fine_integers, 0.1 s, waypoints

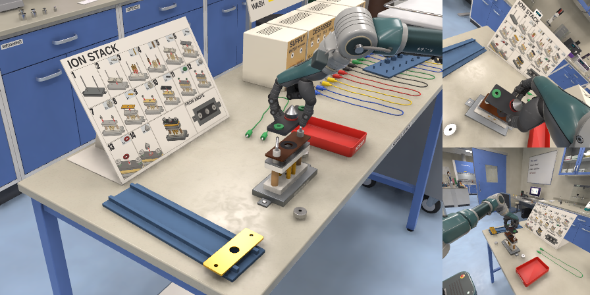R 446 -374 170, 1 1 -100, 99 -16 1, 38, tips 15 20 124, 24 74 125, 7 74 125, -10 40 58, -21 41 53. Base. Camera 167 528 636, 38 -78 -50, -90 -44 0
44572,-37391,17008,23927,20322,187,3849,1540,2017,12420,2408,7364,12542,695,7366,12515,-961,4041,5844,-2135,4074,5321,0,0,0

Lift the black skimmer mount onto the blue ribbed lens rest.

45032,-36054,19008,23812,20486,163,2414,1723,4281,11829,2260,6197,12244,631,6092,12109,-1041,4111,5704,-2116,4098,5228,-45,70,4
